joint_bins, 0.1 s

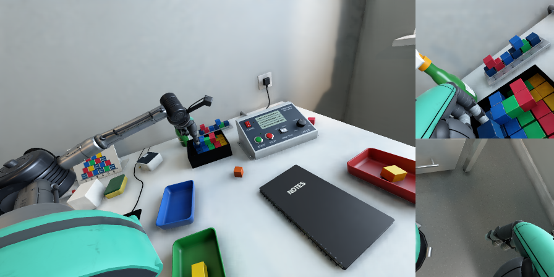R joints 51 109 -111 140 -17 -32 97, 168 -340 517, -33 0 -94, 94 0 -33, 96, tips 15 -12 123, 21 106 124, 4 106 125, -13 107 122, -28 104 102. L joints 82 102 -54 117 58 -81 78, 499 527 838, 8 5 -100, -54 -83 -9, 10, tips 15 -29 124, 15 -65 125, 7 -44 65, -10 -41 57, -21 -40 52. Torso joints 77. Base. Head 48 15. Camera 233 69 1116, 50 72 -48, 69 -67 -28

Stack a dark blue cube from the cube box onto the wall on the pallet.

128 128 128 128 128 128 128 255 128 128 128 128 128 128 128 128 128 128 128 128 128 128 128 128 115 132 114 123 126 121 0 128 128 128 128 128 128 128 128 128 128 127 127 128 127 127 128 128 128 128 128 128
